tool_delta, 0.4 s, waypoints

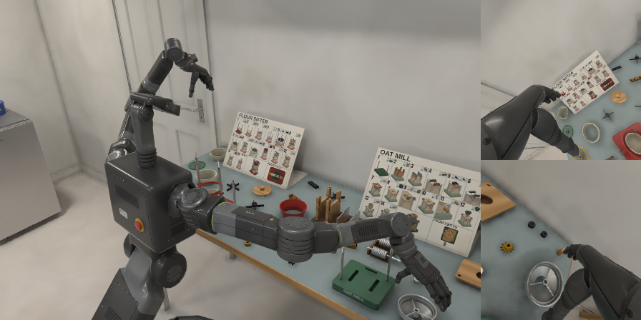R 471 891 836, -4 100 -4, 73 0 -68, 96, tips 15 -22 118, 21 115 119, 4 115 120, -12 116 116, -28 113 96. L -198 499 1639, 0 100 0, -70 0 -71, 96, tips 15 12 123, 21 -106 124, 4 -106 125, -13 -107 122, -28 -104 102. Base. Camera 991, -3 46 89, 100 6 0

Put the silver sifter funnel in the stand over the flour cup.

R502502559500501499500t500500500i500500500m500500500r500500500l500500500 L500500500 B500500500
